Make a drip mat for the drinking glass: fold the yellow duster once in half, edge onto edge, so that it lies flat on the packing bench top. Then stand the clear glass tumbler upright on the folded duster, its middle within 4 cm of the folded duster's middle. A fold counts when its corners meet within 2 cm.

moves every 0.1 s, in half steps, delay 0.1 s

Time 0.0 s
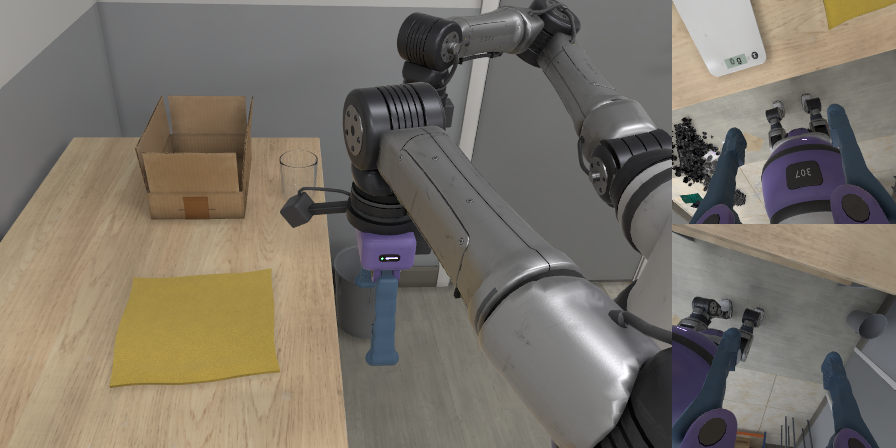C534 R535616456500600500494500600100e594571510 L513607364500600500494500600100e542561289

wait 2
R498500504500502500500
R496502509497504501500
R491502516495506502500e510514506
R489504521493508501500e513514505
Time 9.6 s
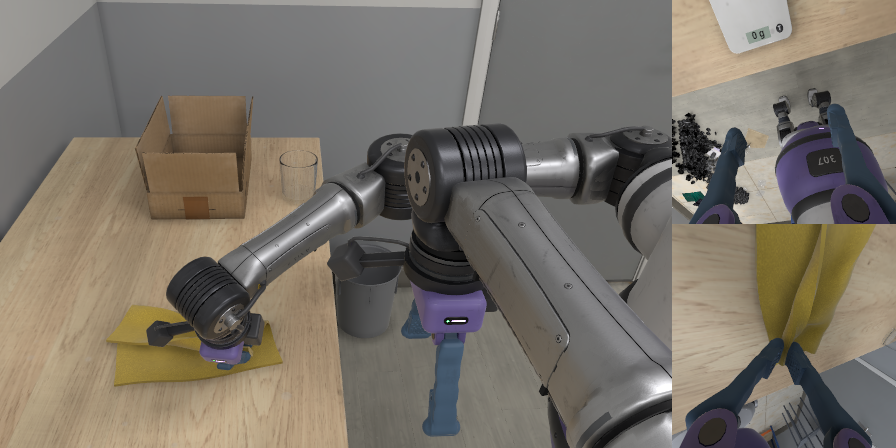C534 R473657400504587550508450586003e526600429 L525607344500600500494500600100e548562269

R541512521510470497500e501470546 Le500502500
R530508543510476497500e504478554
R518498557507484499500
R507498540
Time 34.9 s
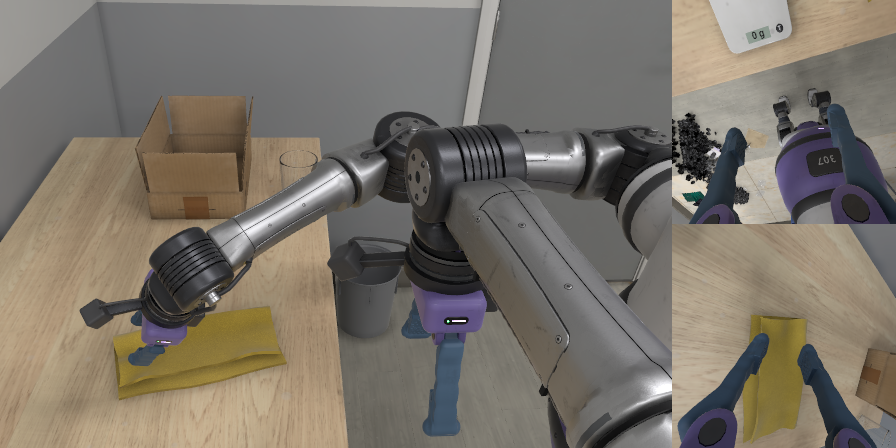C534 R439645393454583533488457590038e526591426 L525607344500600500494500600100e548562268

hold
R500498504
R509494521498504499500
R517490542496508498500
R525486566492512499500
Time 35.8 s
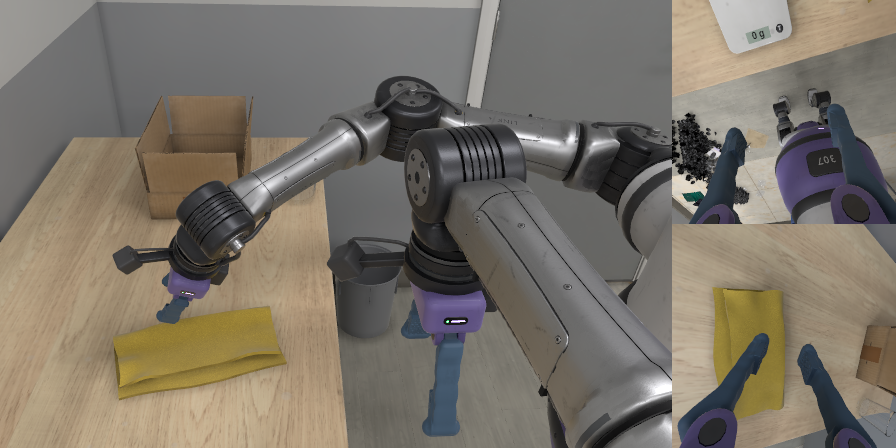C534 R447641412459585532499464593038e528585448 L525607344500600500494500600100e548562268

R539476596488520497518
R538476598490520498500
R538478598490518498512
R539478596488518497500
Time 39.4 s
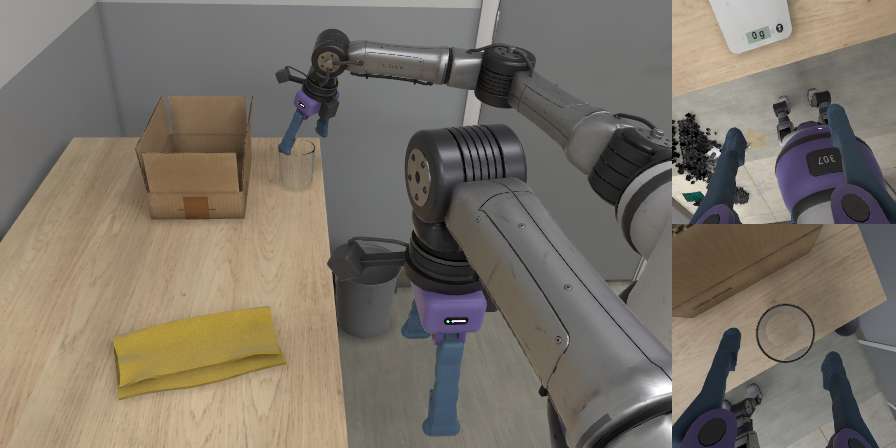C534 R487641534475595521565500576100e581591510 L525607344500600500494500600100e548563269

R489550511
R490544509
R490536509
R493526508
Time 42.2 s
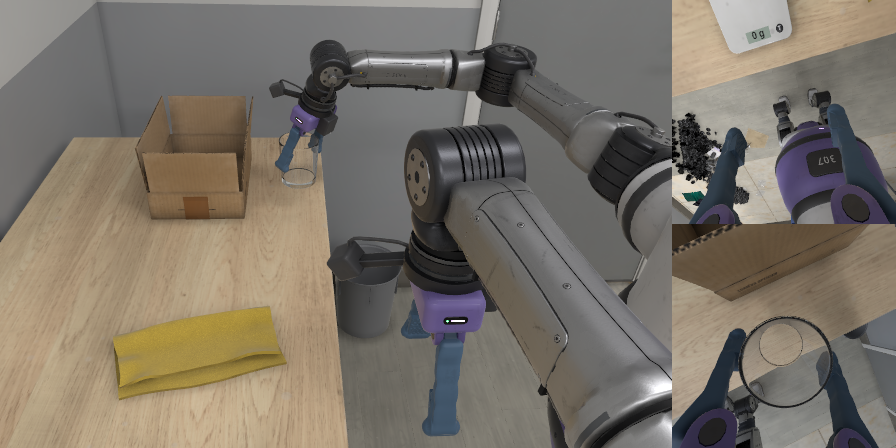C534 R486639513473594519558500581090e580591510 L525607344500600500494500600100e548562269

R477498408500488500500
R474498410498488499500
R473498409498488499500
R472498411500486500500e458486476
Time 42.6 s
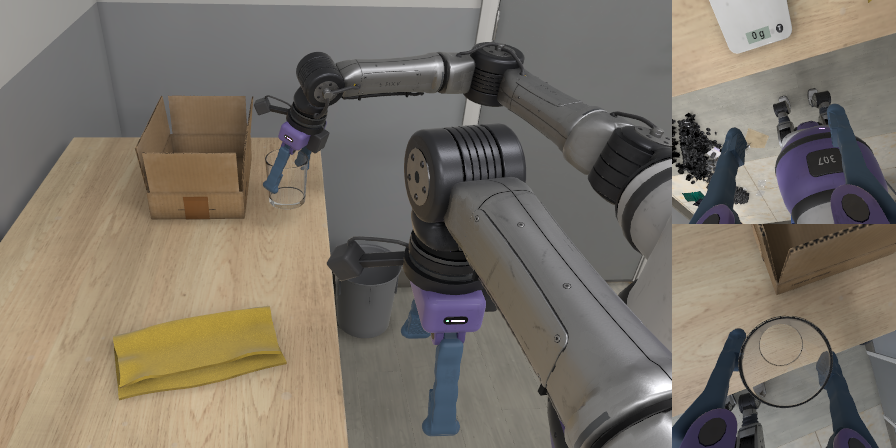C534 R481639493472595517550500587090e573589507 L525607344500600500494500600100e548562269

R472496411500486500500e457486474
R472494411500488500500e456488471
R474498411500488500500e452486465
R472498411499488502500
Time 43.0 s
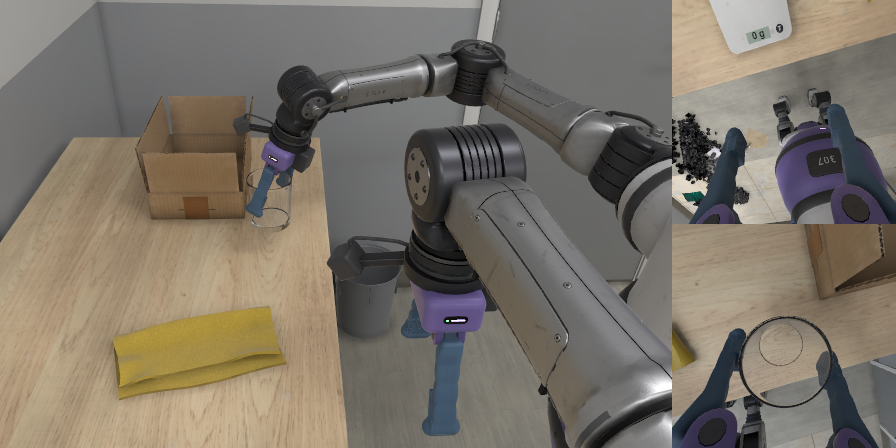C534 R474638473471595514541499591090e563587500 L525607344500600500494500600100e548562268

R472496411499488502500
R472496411500488500500
R474496411500486500500
R474496411500486500500
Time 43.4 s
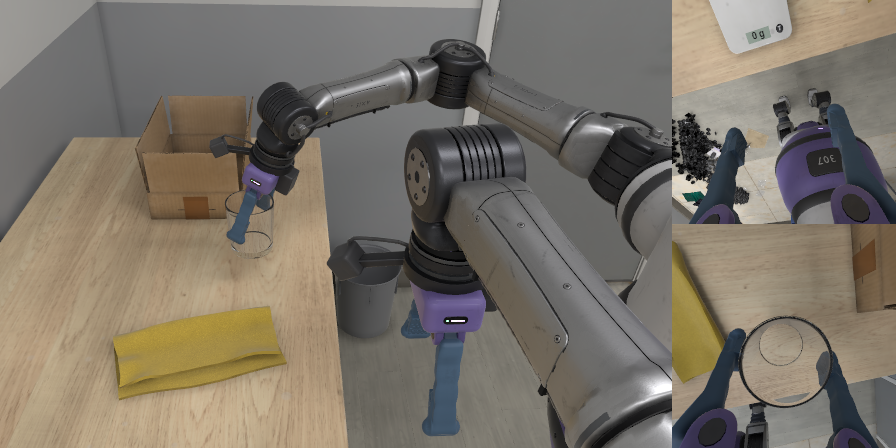C534 R468638453469595511533500594090e552585491 L525607344500600500494500600100e548563269

R472498411499488502500
R472498411499488502500
R472496411500488500500
R474498411500488500500
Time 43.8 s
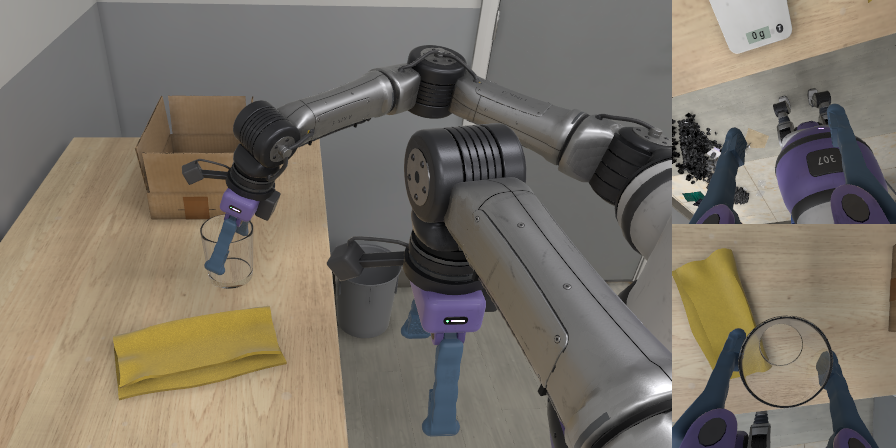C534 R462638433468595508523500597090e542584479 L525607344500600500494500600100e548563269

R474504411
R474512416499498502500
R481528431
R486542451
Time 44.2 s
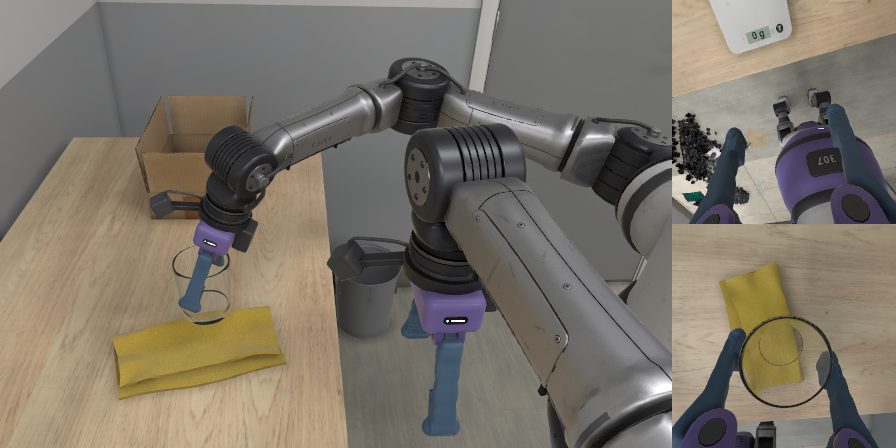C534 R456640414468595506518500598090e533585464 L525607344500600500494500600100e548563269

R492542473e489514474
R496532488e497506490
R500516496
hold
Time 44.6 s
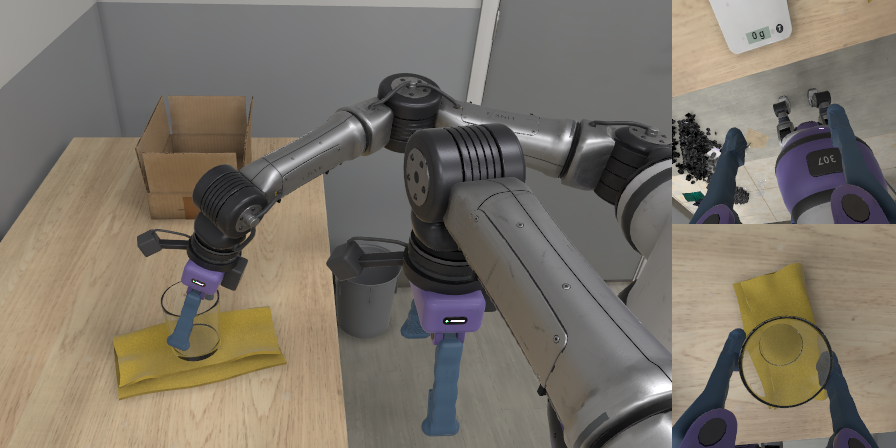C534 R453648406468594506518500598090e530588457 L524607344500600500494500600100e548562269

hold
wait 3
R502496501
hold
hold
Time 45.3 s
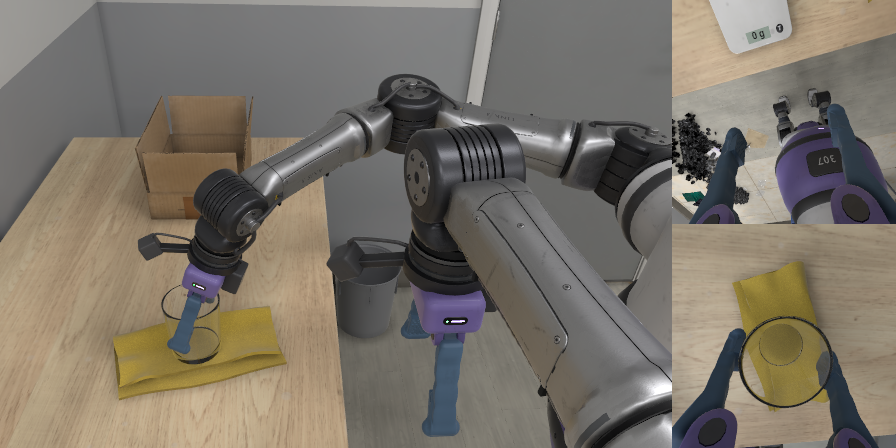C534 R454649406468594506518500598090e530588457 L525607344500600500494500600100e548562268

hold
R500500500
R500506500
R500510500
R500510500
R500510500
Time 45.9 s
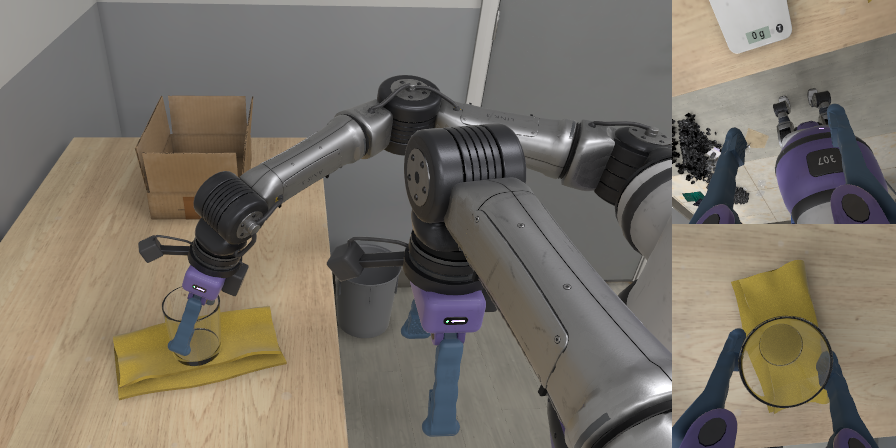C534 R453650406468594506518500598090e530589457 L525607344500600500494500600100e548562268

R502510501
R502510501
R500510500
R500498500
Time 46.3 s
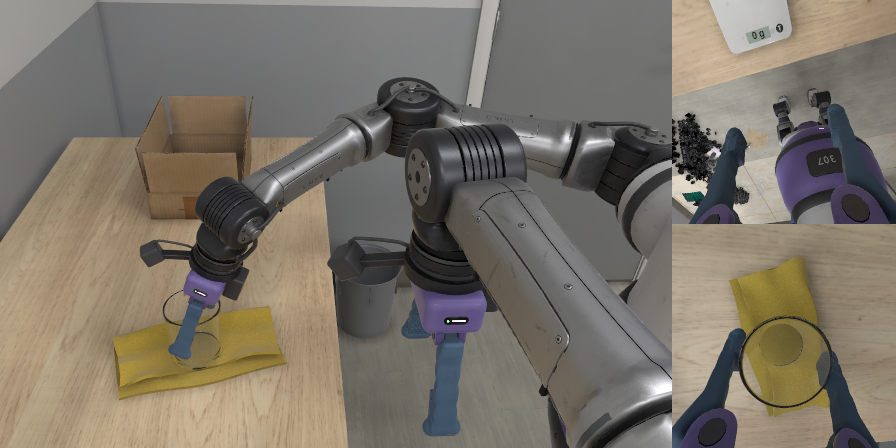C534 R453652406467594506518500598090e530590457 L525607344500600500494500600100e548562268

hold
R500500500
hold
hold
hold
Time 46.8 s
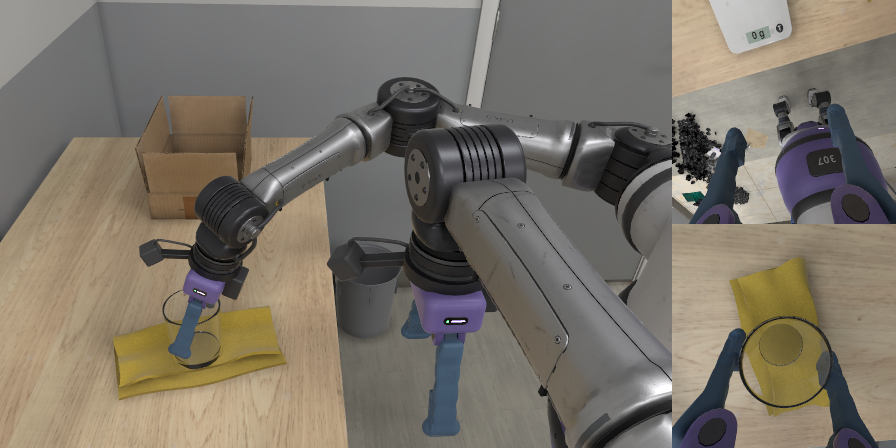C534 R453651406468594506518500598090e530590457 L525607344500600500494500600100e548563268

R500502500500500500510
hold
hold
hold
R504490500
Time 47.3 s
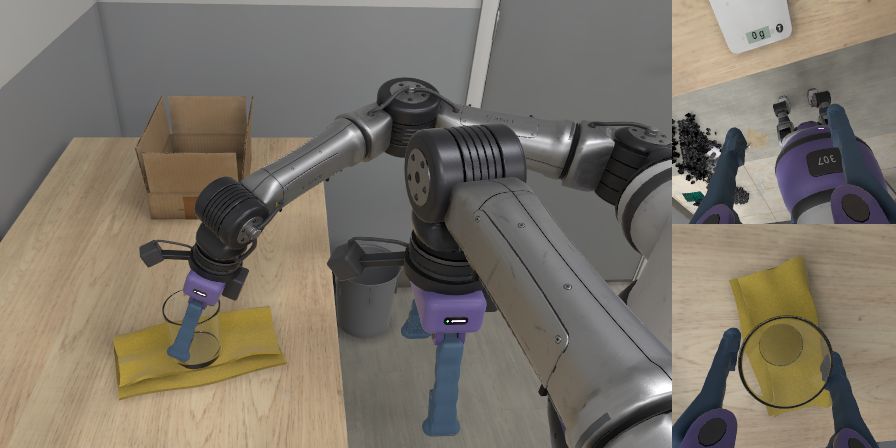C534 R453652406468594506518500598100e530590457 L525607344500600500494500600100e548562268

R509476499
R514458497
R519442495
R526428494
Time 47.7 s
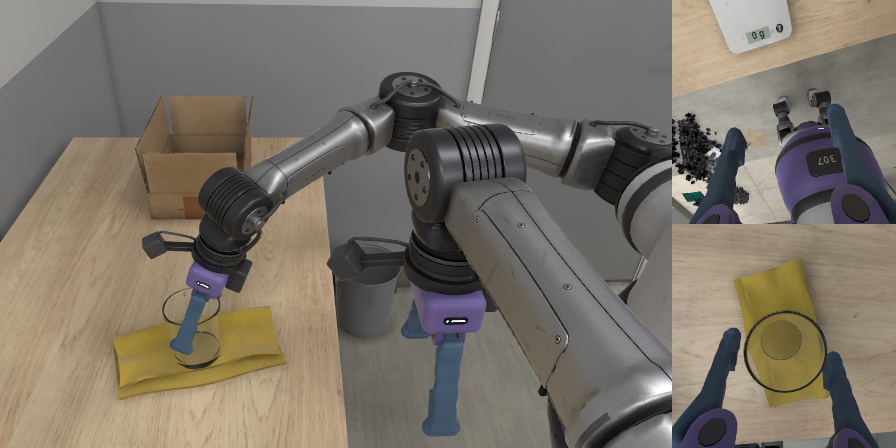C534 R455647406468594506518500598100e531587458 L525607344500600500494500600100e548562268

R532424496
R536424496
R540430493
R537440494
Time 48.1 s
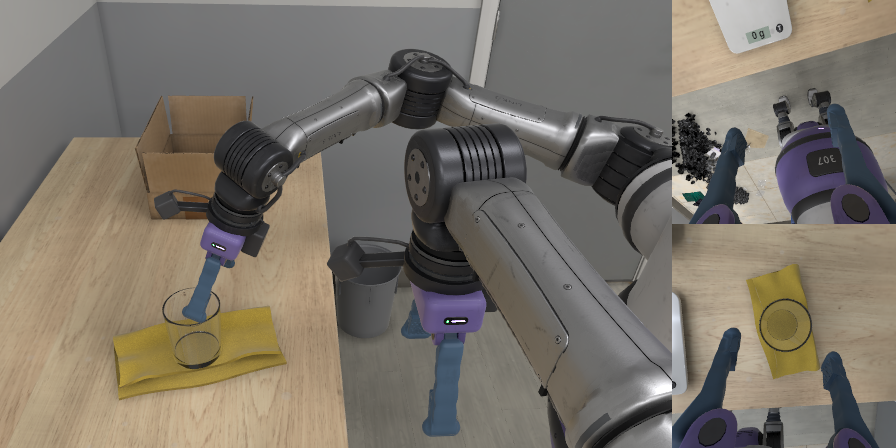C534 R462630405467594506518500598100e533579462 L525607344500600500494500600100e548562268

R530452495
R519468497
R507488499
hold
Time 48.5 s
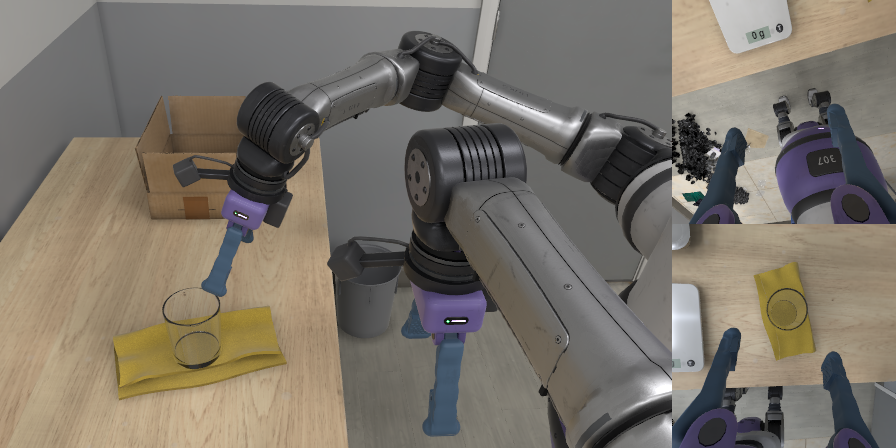C534 R469620404467594506518500598100e535574464 L525607344500600500494500600100e548562268

hold
R500500500
hold
R501500498
hold
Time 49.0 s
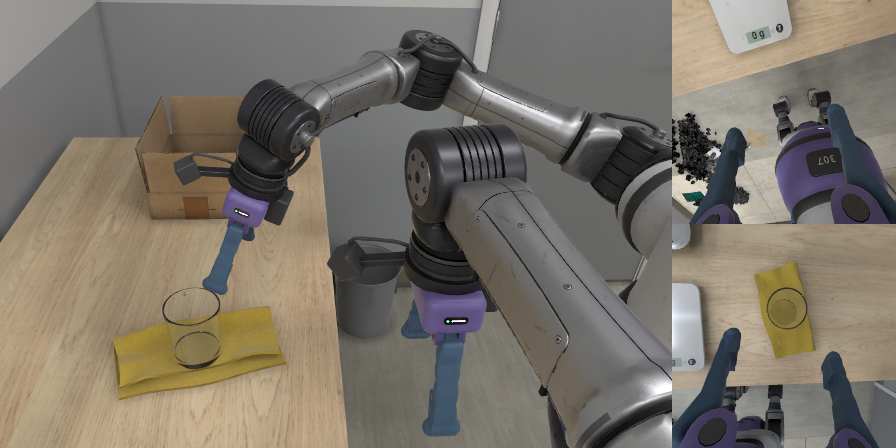C534 R469619404468594506518500598100e535574464 L525607344500600500494500600100e548562268

hold
hold
R515500500498500495500
R535502499498500488500
R550502499498500484500
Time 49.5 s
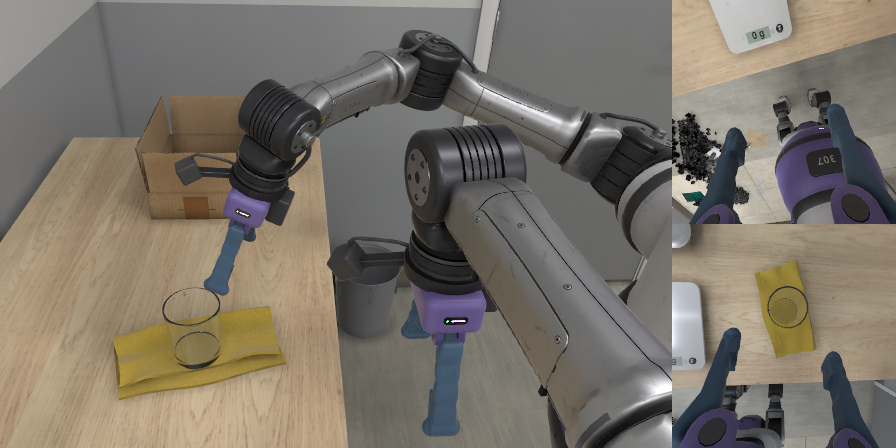C534 R470619403469595506518500598100e536574464 L525607344500600500494500600100e548562268

R557500498497500481500
R553500498497500481500
R541500500497500486500
R522500500499500491500
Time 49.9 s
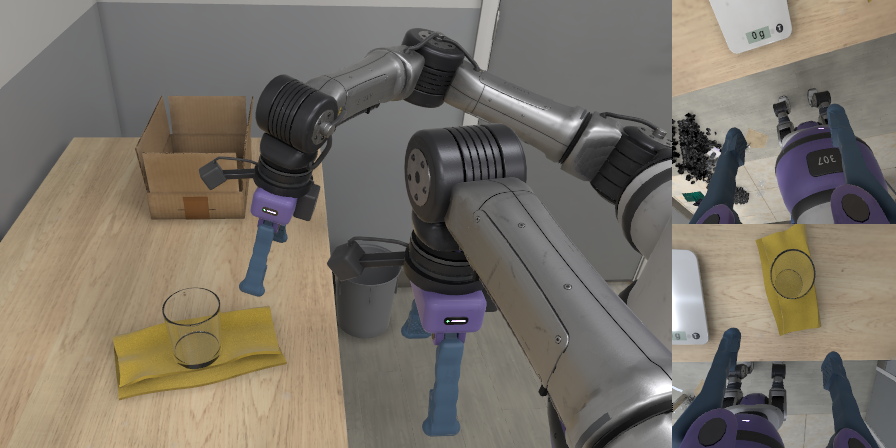C534 R482619403481598503518500598100e537574467 L525607344500600500494500600100e548562268

hold
hold
hold
R498526504500496504475e503508510
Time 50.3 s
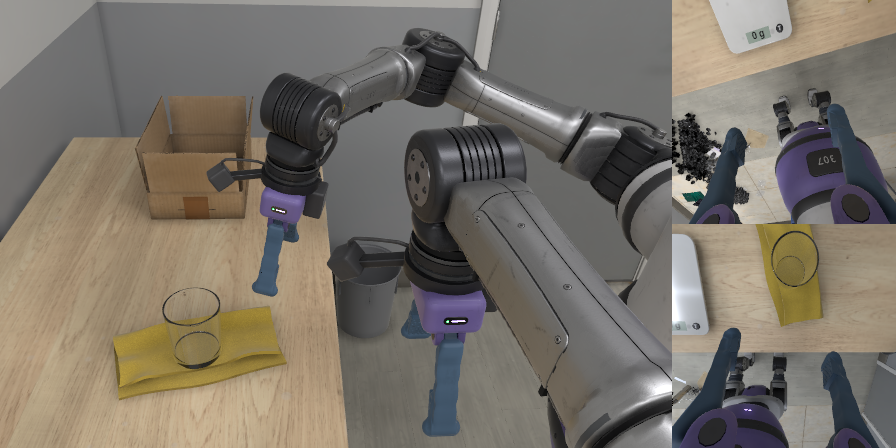C534 R484619403485599503518500598100e537574468 L525607344500600500494500600100e548562268

R495556507501492509460e505518519
R492580510499490513460e504532523
R491594511500488515460e505538526
R491600511502488516460
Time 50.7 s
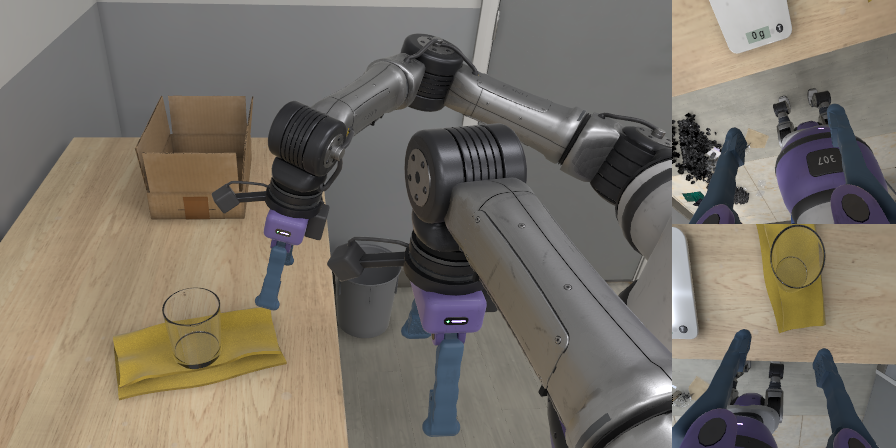C534 R483630404479598502513500599065e538578471 L525607344500600500494500600100e548563268

R492594510500488515460
R494576508499490513460
R495556507500492511468
R498530504
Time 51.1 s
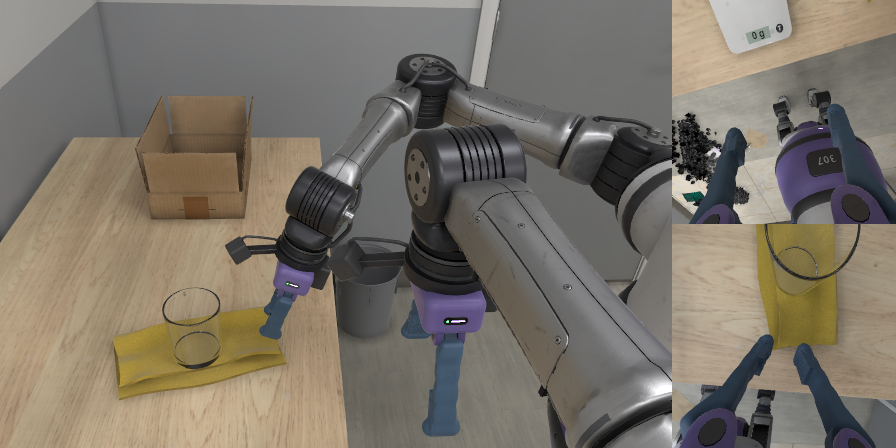C534 R482650407468595501504501600019e538587475 L525607344500600500494500600100e548563268

hold
hold
hold
R496510500
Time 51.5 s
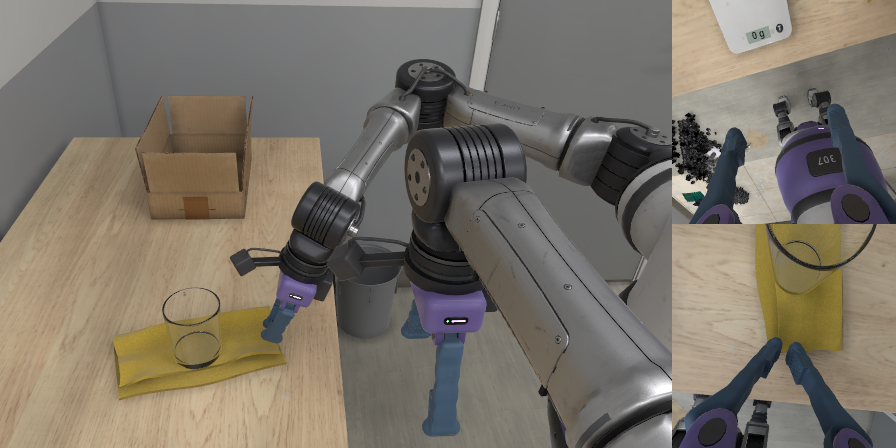C534 R482654407466594500502501600008e539589476 L525607344500600500494500600100e548563268

R493520501
R496524500
R500522500
R503520499
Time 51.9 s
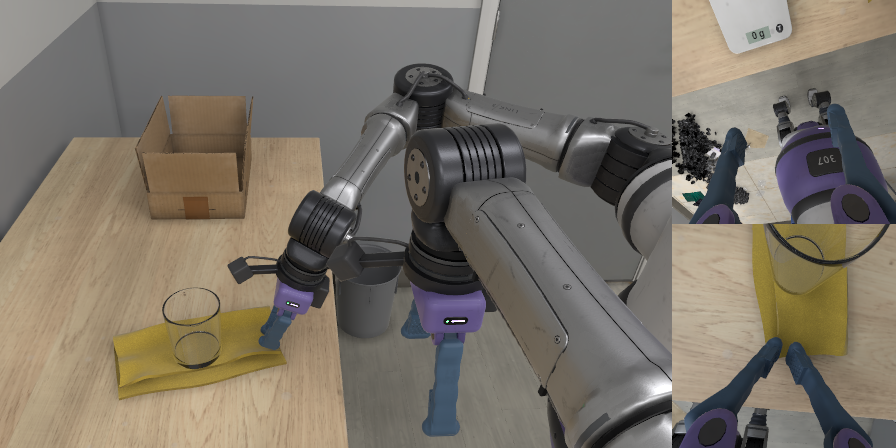C534 R481658407466594500502501600008e538590475 L525607344500600500494500600100e548563268

R502518496
R501514498
R501510498
R501506498
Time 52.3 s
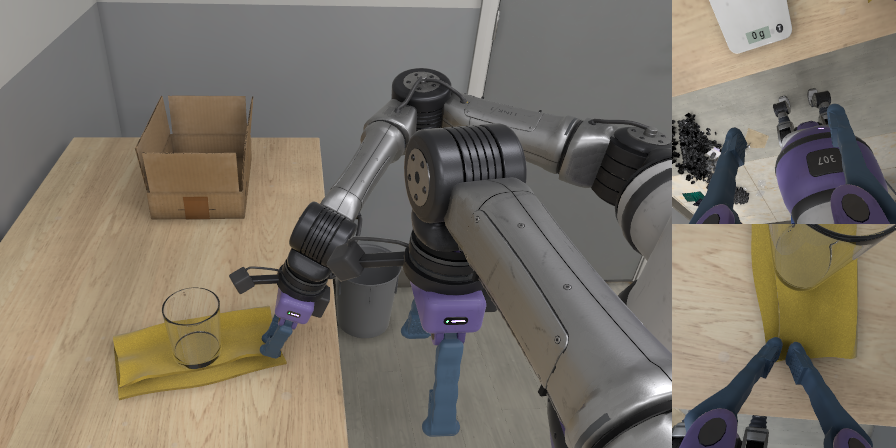C534 R481662407466594500502501600008e538592475 L525607344500600500494500600100e548563269

hold
R500502500
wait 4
R500492500
R500484500
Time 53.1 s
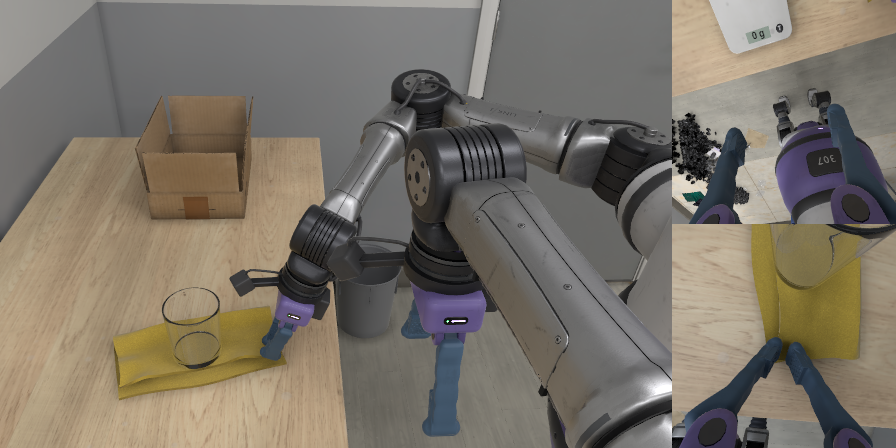C534 R481663407466594500502501600008e538593475 L525607344500600500494500600100e548563268

R502474501
R501468503
R501470503
R502476501
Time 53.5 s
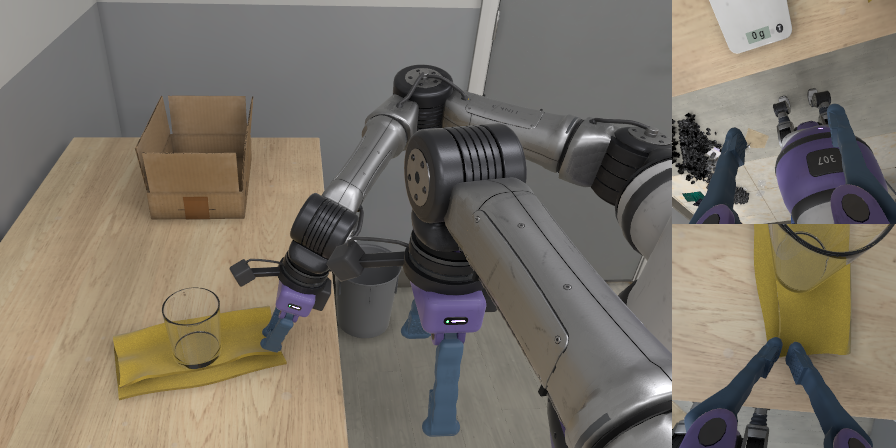C534 R481657407466594500502501600008e538590475 L525607344500600500494500600100e548563268

hold
R500496500
hold
hold
R497514501
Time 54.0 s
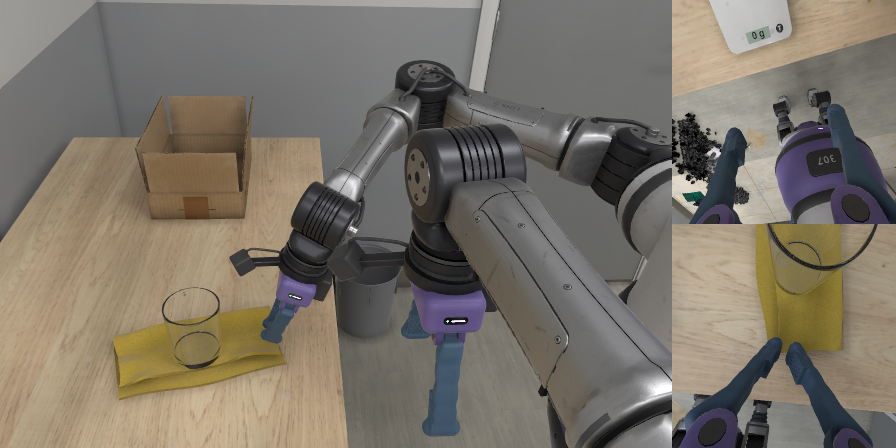C534 R481654407466594500502501600008e539589476 L525607344500600500494500600100e548563268

R497528503
R499532502
R501528498
R502522496
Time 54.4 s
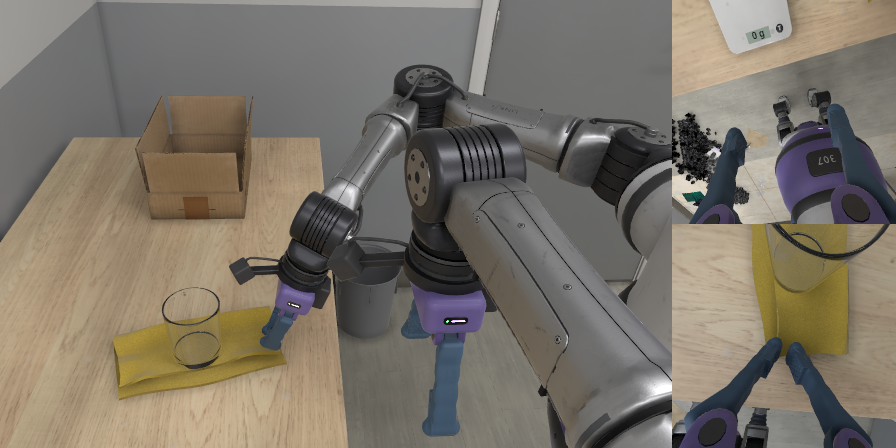C534 R481659407466594500502501600008e538591476 L525607344500600500494500600100e548563268

R501516498
R501512498
R501510498
hold
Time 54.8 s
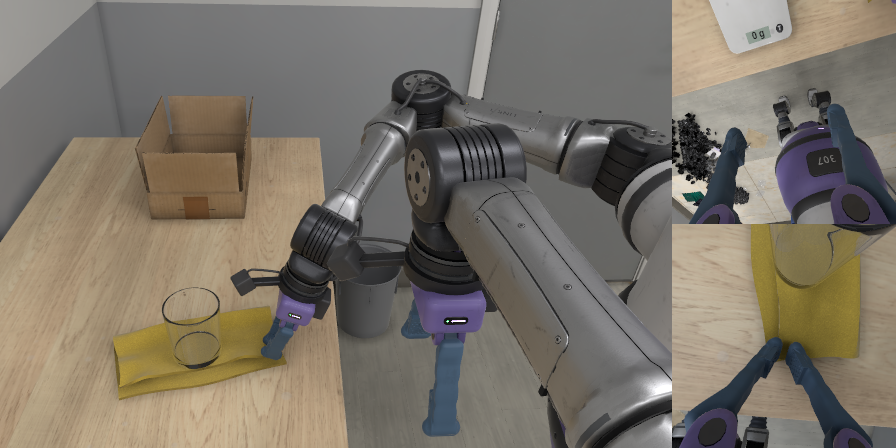C534 R481663407466594500502501600008e538593475 L525607344500600500494500600100e548563268

hold
hold
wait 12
R500478500
R503452499500500500539
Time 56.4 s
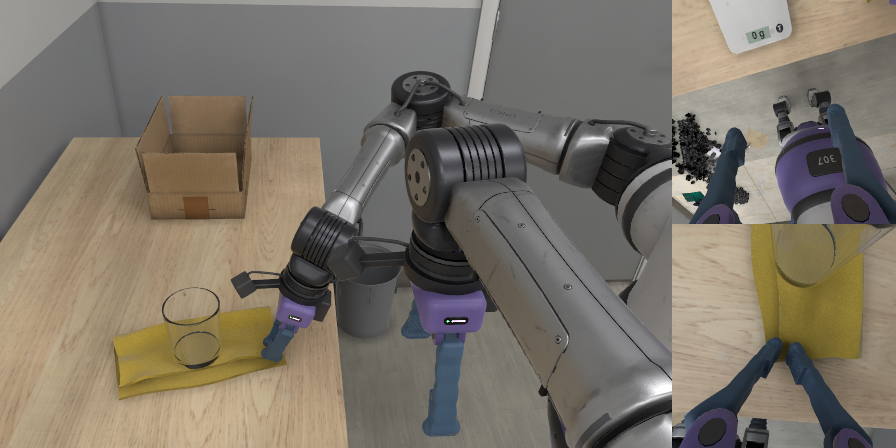C534 R481663407466594500502500600008e538593475 L525607344500600500494500600100e548563268

R511424500e507458505
R518408503500500500540
R526402504500500500540
R533408505500500500540
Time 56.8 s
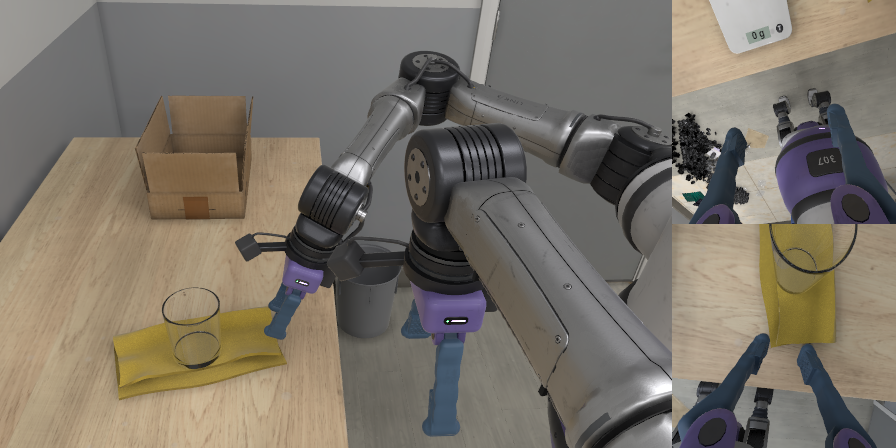C534 R484645407466594500502501600051e540586477 L525607344500600500494500600100e548562268

R529422503500500500540
R521442502501500498532
R510468502
hold
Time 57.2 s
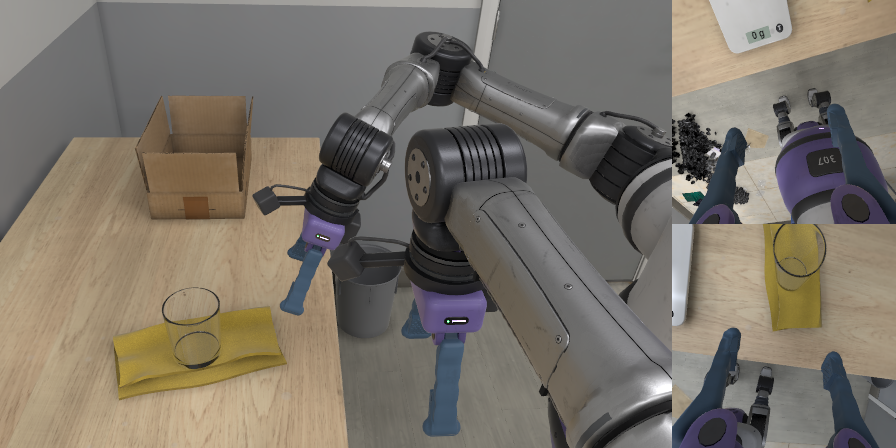C534 R490630408466594500502501600100e543579480 L525607344500600500494500600100e548562268

hold
hold
hold
hold
